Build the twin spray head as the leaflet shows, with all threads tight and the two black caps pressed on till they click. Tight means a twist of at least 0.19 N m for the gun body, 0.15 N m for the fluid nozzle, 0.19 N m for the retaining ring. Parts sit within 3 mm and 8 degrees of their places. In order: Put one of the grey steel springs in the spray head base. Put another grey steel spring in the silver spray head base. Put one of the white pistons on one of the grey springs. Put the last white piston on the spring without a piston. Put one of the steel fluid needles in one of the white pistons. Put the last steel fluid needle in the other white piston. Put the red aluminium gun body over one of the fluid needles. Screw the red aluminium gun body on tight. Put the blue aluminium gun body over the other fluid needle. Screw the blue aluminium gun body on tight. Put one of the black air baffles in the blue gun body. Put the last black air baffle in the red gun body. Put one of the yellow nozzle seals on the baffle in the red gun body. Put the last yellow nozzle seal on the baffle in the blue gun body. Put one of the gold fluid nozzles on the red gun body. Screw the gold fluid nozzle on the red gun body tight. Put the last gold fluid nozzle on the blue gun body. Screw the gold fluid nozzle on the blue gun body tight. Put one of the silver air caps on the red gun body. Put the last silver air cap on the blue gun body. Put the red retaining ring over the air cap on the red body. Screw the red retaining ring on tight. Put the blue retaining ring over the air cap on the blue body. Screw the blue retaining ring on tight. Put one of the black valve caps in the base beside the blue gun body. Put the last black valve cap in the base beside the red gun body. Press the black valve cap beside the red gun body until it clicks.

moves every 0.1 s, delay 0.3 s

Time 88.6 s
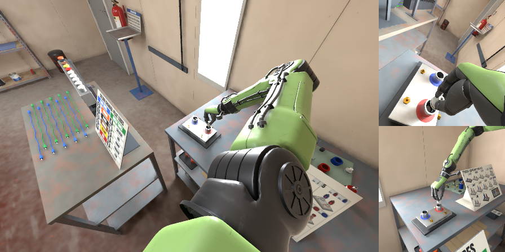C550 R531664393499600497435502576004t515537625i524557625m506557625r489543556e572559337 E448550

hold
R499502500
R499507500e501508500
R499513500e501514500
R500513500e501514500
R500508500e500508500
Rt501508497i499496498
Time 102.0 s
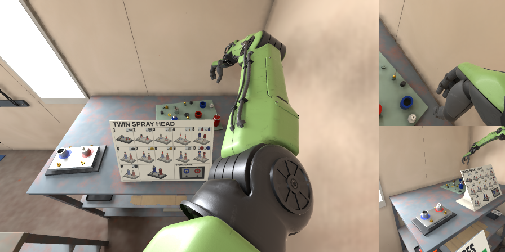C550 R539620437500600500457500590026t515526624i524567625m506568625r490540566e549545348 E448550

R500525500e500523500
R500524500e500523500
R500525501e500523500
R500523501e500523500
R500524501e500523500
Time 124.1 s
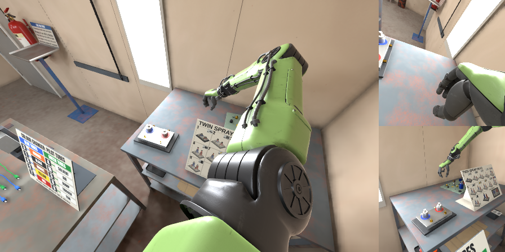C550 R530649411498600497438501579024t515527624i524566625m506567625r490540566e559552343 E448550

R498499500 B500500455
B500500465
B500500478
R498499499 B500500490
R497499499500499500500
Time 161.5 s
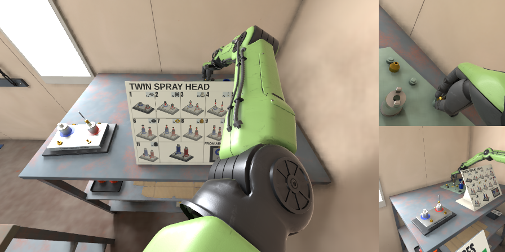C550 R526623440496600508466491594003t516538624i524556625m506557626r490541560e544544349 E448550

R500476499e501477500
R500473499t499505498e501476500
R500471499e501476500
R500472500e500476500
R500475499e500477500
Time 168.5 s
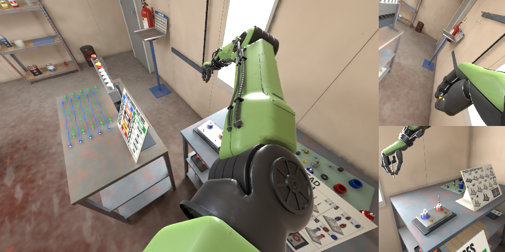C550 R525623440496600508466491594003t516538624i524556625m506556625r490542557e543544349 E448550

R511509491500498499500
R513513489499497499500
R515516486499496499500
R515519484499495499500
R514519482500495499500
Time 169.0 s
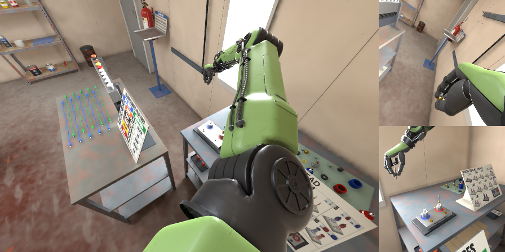C550 R529626437497600508464492593003t516538624i524556625m506556625r490542557e546545348 E448550

R513520481499495499500
R512520480499495500500
R510520480499494500500
R506521479500494500500t499507499m500496499
R503521478500494501500
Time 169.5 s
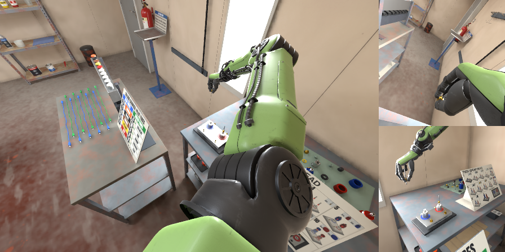C550 R536635429498600506456494590003t516538624i524556625m506556625r490542557e556548345 E448550

R500521477500494501500
R499520477500494501500
R498518479501494501500
R497515482501495501500
R496511486501496501500
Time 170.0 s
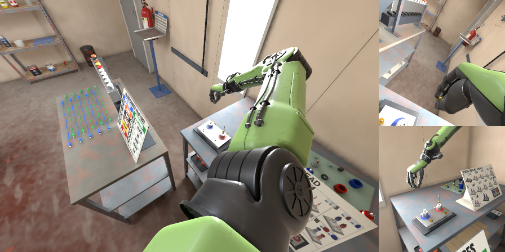C550 R538646418496600506447493584003t515538625i524556625m507557626r490542557e566553341 E448550

R496508489500497501500
R498504494
hold
hold
R500500500
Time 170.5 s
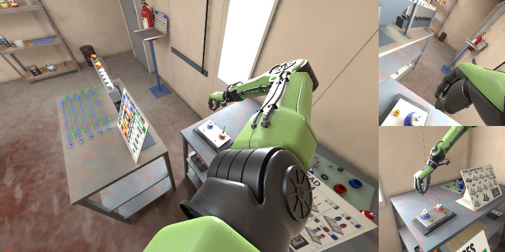C550 R536653410494600506441491580003t515538625i524556625m507557626r490542557e572559337 E448550

R500504500e500505500
R500512499m499495497e500513500
R500521500e501520499
R499527501e502525499
R499529501e502526498
R499527501e502525499
R499524502e500523500
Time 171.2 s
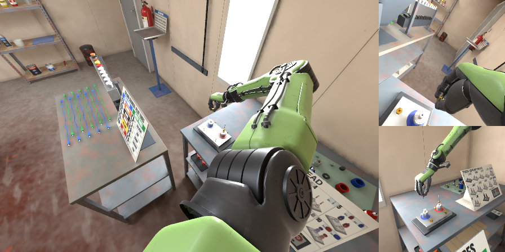C550 R537653410494600506441491580002t515538625i524556625m506556625r490542557e572559337 E448550

R499518502e498520502
R499510502
hold
R500499499
hold
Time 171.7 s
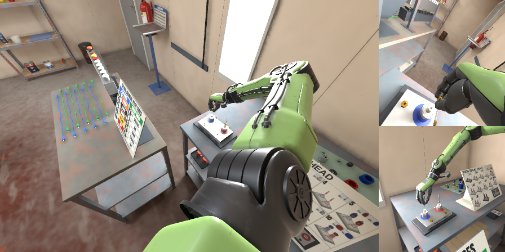C550 R536654410494600507441491580002t515538625i524556625m506556625r490542557e572559337 E448550

hold
R500499500499500499500m500497499
R500499500498500498500
R500498500497500497500
R501499499497500497500
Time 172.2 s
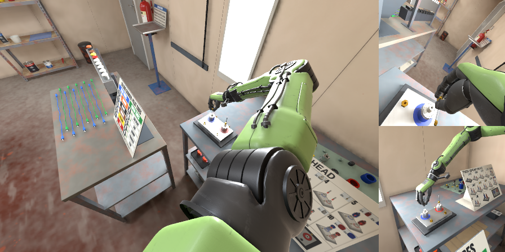C550 R536653410494600506441491580002t515538625i524556625m506556625r490542557e572559337 E448550

R500499499497500497500t501508497i499497499
R500499499497500497500
hold
hold
Rt500506498i499497499
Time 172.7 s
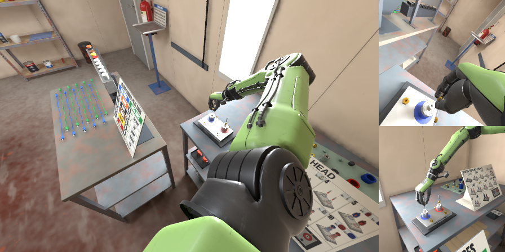C550 R537653410498600501440498580002t515539625i524556625m506556625r490542557e568556339 E448550

Rt500504499i499498499m500497499r500500501
R500500500
R500504500r500499502e499504500
R500509500t500505498e499510500
R500512500e499512500
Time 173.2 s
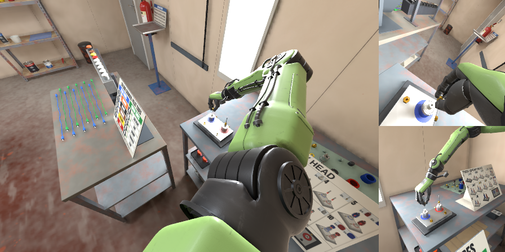C550 R537653410500600500440500580003t515538625i524556625m506556625r490542558e566555340 E448550

Re499508500
R499502500
hold
hold
R500500500
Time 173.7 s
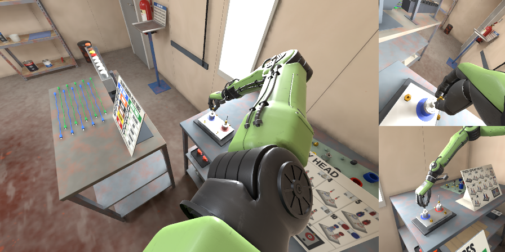C550 R537653410500600500440500580003t515538624i524556625m506556625r490541559e566555340 E448550

hold
R500500501
R499498501
hold
R500499500
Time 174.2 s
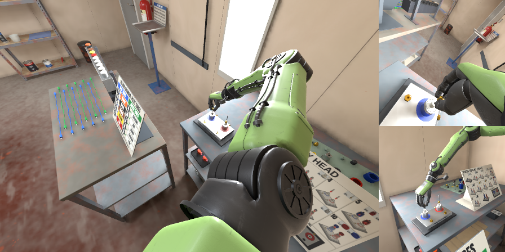C550 R537653410500600500440500580003t515538624i524556625m506556625r490541559e566555340 E448550

hold
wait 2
R500501500
R500503500
R500503500
Rt499504499
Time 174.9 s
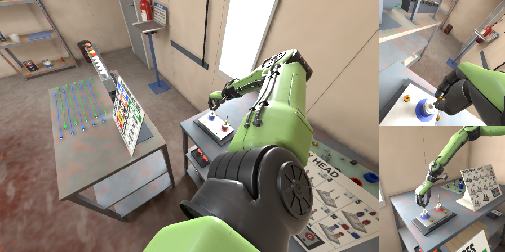C550 R537652410500600500440500580003t515538624i524556625m506556625r490541559e566554340 E448550

hold
R499500499
hold
hold
hold
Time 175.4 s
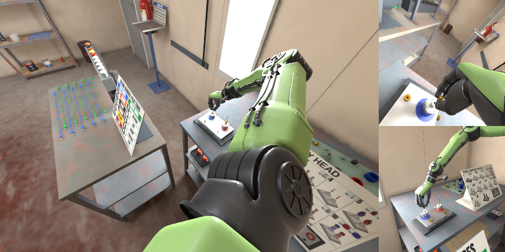C550 R537652410500600500440500580003t515538624i524556625m506556625r490541559e566554340 E448550

hold
Rt499505498m500496498
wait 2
Rt500506499
R499501499r500501499
R499504499e499504500
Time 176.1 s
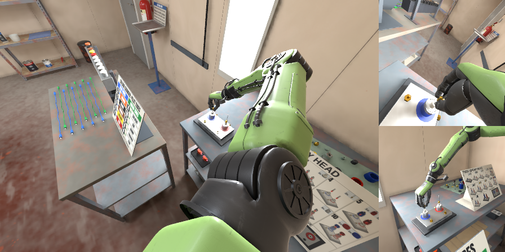C550 R537653410500600500440500580003t515538624i524556625m506556625r490541559e566554340 E448550

R500509500e499509500
R500510501e499511500
R500506501
Ri499497499
Rt500507497r500500499
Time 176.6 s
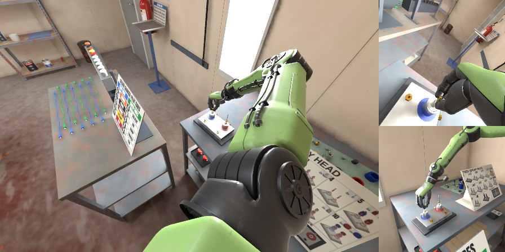C550 R537653410500600500440500580003t515538625i524556625m506556625r490542558e566554340 E448550

hold
hold
hold
Rt500505499i500498500
Rt500502500i500499500m500499500
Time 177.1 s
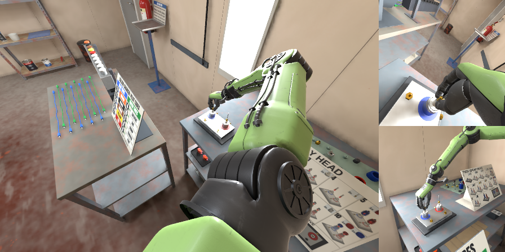C550 R537653410500600500440500580002t515539624i524556625m506556625r490542558e566554341 E448550

Rt500499500i500501500m500501500
Rt500498500i500502500m500502500
Rt500497500i500504500m500503500
Rt500496500i500504500m500504500
Rt500491500i500509500m500509500r500499504
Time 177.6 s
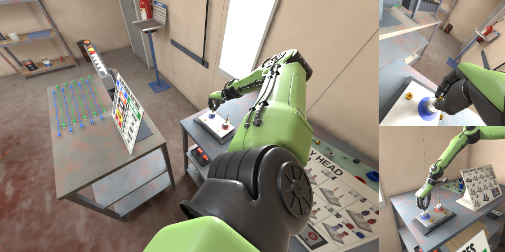C550 R537653410500600500440500580004t515538625i524557625m506557625r490542557e566554340 E448550

Ri500506500r500499505
Ri500504500r500498506
Rr500499505
hold
hold
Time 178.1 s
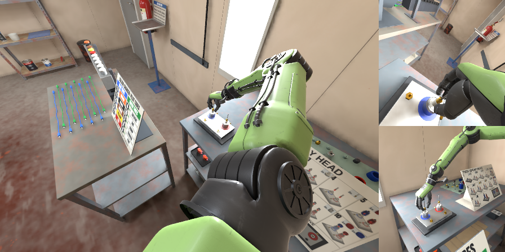C550 R537653410500600500440500580021t515529625i524566625m506566625r490541561e566554340 E448550

hold
R500499500
R500495500e500495500
R500487500e500487500
R499479499e499480500
R499474498e499476500
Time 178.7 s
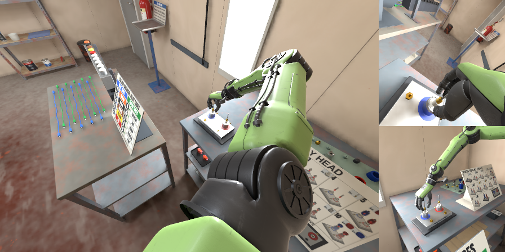C550 R537653410500600500440500580024t515527625i524566625m506567625r490540566e566554340 E448550

R500470498e499475501
R501470499e499476501
R500474499m501500500e499477500
R500475497e500477500
R500474497e500477500
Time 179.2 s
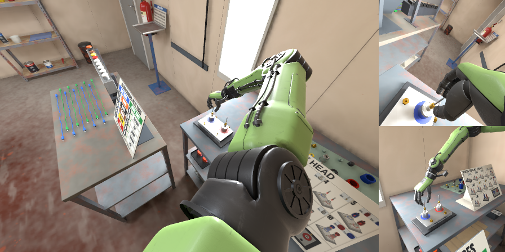C550 R537652410500600499440500580025t515527625i524566625m506567625r490540566e566554341 E448550

R500474497e500477500
R500474497e500477500
R500474497e499477500
R501476498e500477500
R500481498e501478500
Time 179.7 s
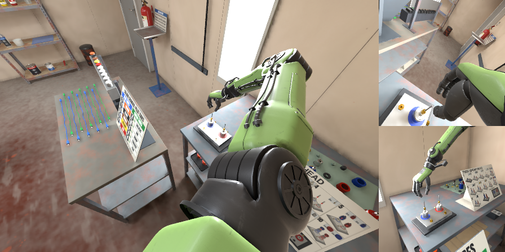C550 R537652411499600499440500580025t515527625i524566625m507567625r490540566e566554341 E448550

R500488498e501486500
hold
hold
hold
hold
